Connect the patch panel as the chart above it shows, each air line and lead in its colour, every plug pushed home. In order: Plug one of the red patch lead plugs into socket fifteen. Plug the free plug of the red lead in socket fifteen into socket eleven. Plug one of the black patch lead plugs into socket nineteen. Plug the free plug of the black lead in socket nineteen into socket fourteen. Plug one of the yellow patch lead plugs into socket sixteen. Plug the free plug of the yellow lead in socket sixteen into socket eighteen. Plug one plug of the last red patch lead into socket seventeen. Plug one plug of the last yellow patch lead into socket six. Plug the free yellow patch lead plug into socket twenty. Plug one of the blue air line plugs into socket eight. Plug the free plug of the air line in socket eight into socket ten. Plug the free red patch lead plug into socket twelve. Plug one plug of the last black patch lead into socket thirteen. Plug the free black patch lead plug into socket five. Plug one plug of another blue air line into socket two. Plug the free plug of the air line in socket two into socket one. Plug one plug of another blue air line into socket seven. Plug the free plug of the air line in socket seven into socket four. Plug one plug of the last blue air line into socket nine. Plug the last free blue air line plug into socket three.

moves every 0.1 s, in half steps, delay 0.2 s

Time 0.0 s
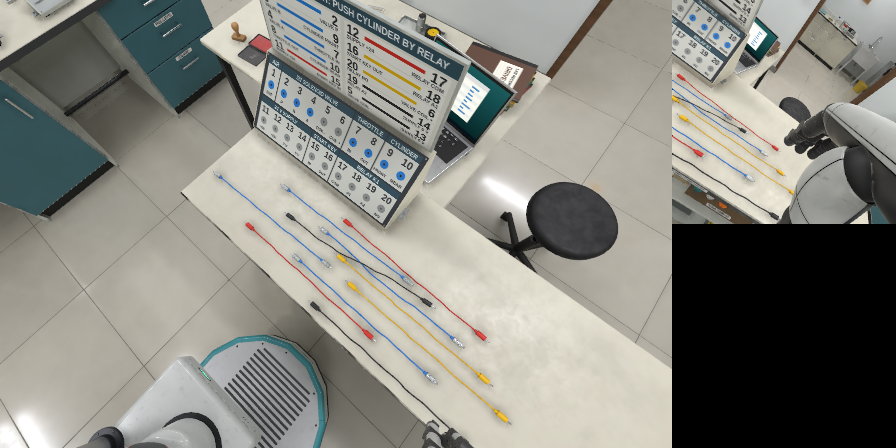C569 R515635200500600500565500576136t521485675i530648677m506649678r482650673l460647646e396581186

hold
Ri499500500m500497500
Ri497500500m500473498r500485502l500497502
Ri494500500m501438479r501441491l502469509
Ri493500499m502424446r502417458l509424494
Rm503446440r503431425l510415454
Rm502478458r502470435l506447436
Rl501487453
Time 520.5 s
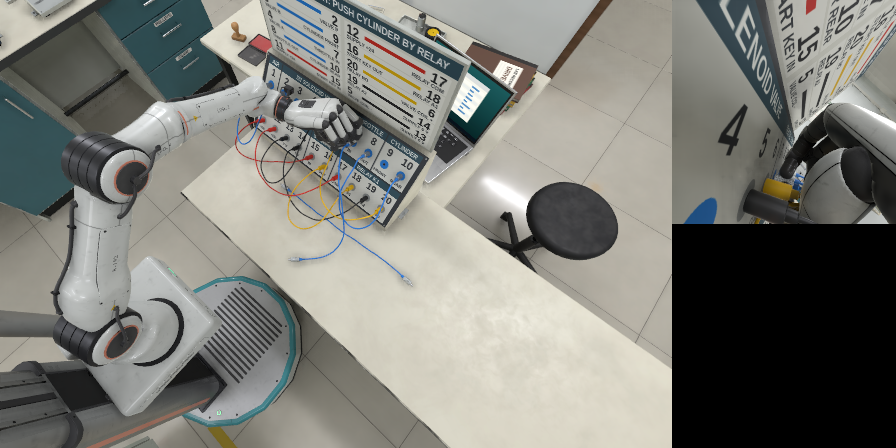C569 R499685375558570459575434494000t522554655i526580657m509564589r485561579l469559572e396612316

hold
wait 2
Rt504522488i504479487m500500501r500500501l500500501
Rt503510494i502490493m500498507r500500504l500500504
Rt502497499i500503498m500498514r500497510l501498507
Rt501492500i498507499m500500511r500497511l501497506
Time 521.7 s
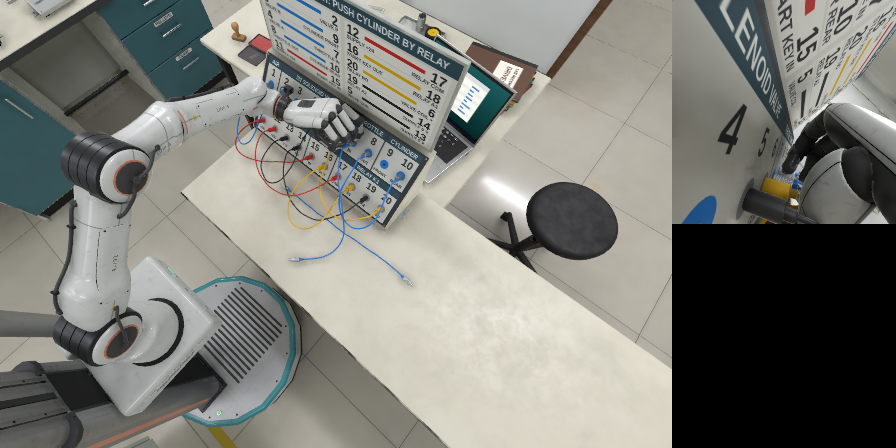C569 R499684375558570458575435494009t525545655i525588656m509562604r486557593l469557581e395612316

Rt500502500l501500502
hold
Rl500499501
Rl500499501
R493490494
R480476488
R466460483501500502500l501500501
R455448483
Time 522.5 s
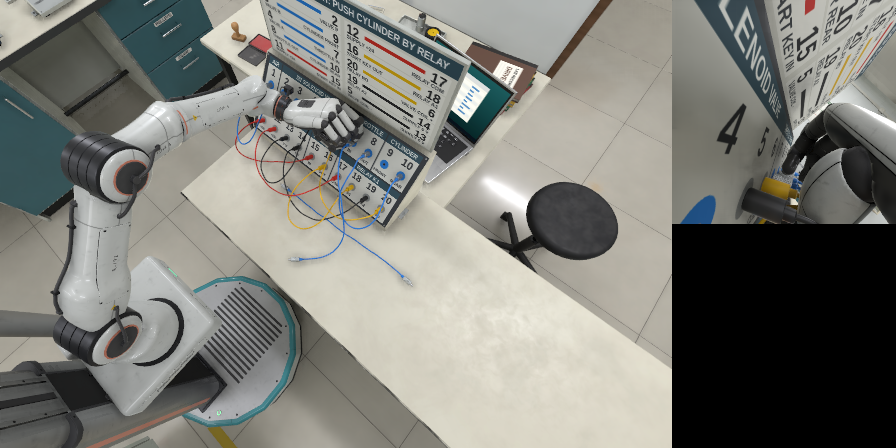C569 R498683374558570458575435494007t525546655i525587657m509562605r486557594l469556584e394610314

R452446476505502509500
R457452465511502517500
R464456456514502525500
R470466456515502527500
R475472456515502527500
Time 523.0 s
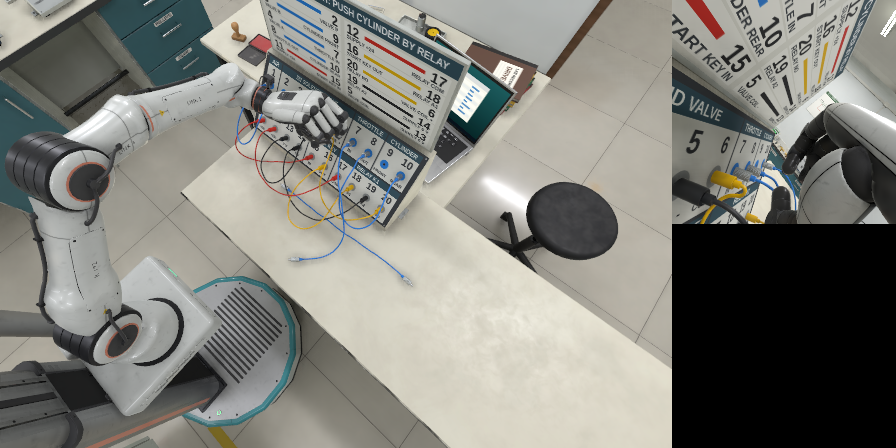C569 R487672369553575462579440491007t525546655i525587657m509562605r486557594l470556585e388599305

R474474454515500527500
R474478454515498527500
R476484454513496529500
R476490454511492528500
R476496454510490526500
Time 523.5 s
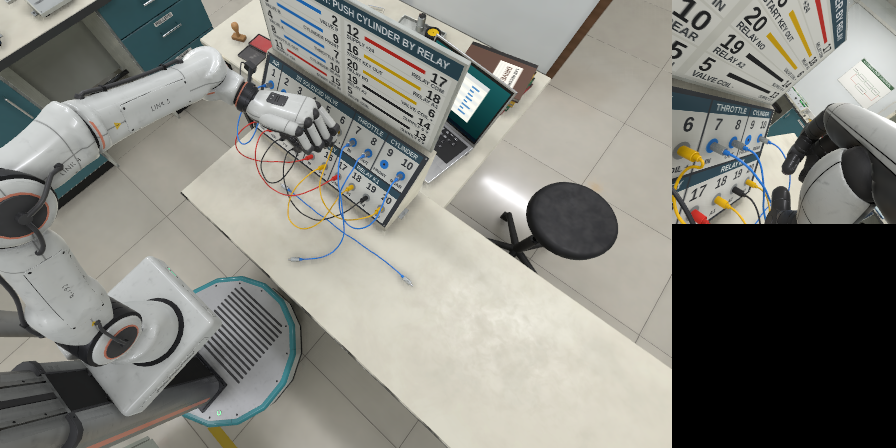C569 R477666357531592475592465485007t525546655i525587657m509562605r486557594l470556585e381585283

R476500454508488527500
R480502454507486525500
R482506458507484523500
R480510459504482522500
R480514460504480522500
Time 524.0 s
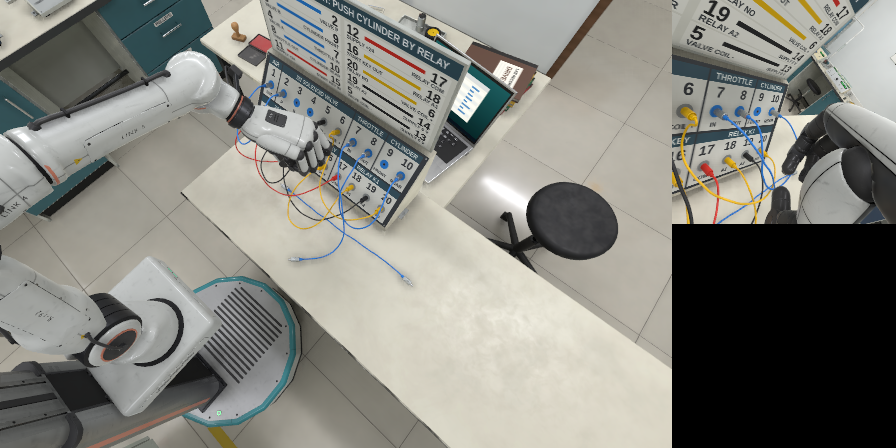C569 R470666346510598485599489495007t525546655i525587657m509562605r486557594l470556585e375580267

R483516462505478519500
R486516463505478518500
R486516465505478518500
R487516466506476515500
R488516468505476513500
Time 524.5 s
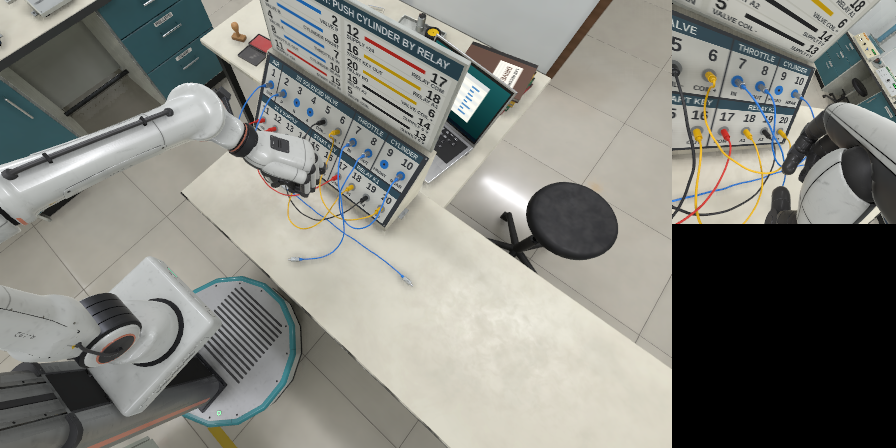C569 R464671336494599489599508515007t525546655i525587657m509562605r486557594l470556585e369578257

R489516470505476513500
R492514473506476510500
R494514474507478508500
R495514476507478506500
R494516479505478507500
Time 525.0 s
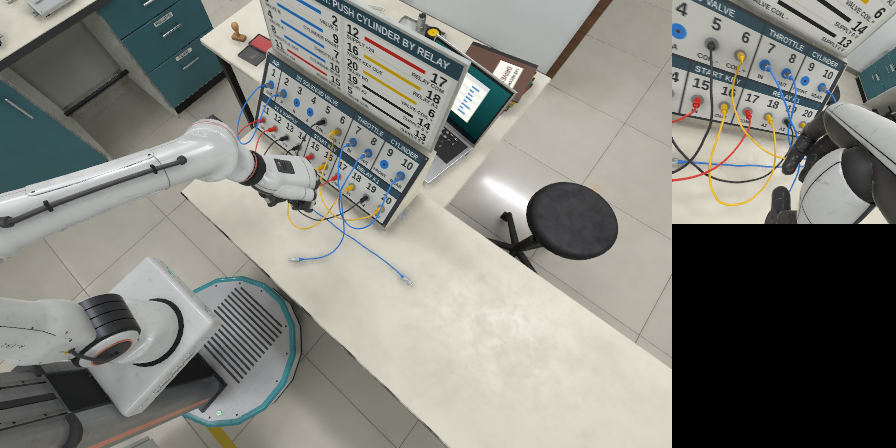C569 R461676329485598491591518539007t525546655i525587657m509562605r486557594l470556585e365578253

R495514481505480507500
R497516480507480506500
R497514480506480504500
R497514482506480504500
R495514482506480504500
